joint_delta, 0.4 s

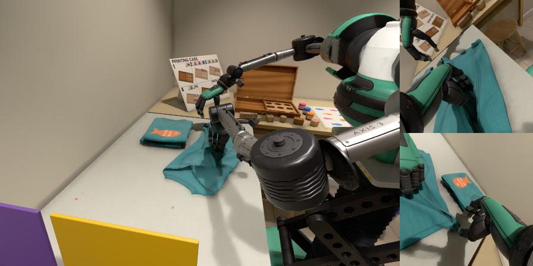R joints 84 77 -96 105 84 -31 -4, 520 -298 76, 7 4 -100, 85 52 8, 35, tips 15 22 125, 21 72 125, 4 72 125, -13 73 121, -27 75 110. L joints 68 20 -85 90 74 -49 -21, 427 -112 16, 1 -1 -100, -8 100 -1, 18, tips 15 -31 124, 21 -64 125, 4 -64 125, -13 -59 122, -27 -61 109. Torso joints 235. Base. Camera 382 564 438, 17 -87 -47, -98 -22 5

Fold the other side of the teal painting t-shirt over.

R506498503535342429737505t500498500i500502500m500502500r500502500l500502500 L499499499498499500499501t500501501i500500500m500500500l500500500 B500500500
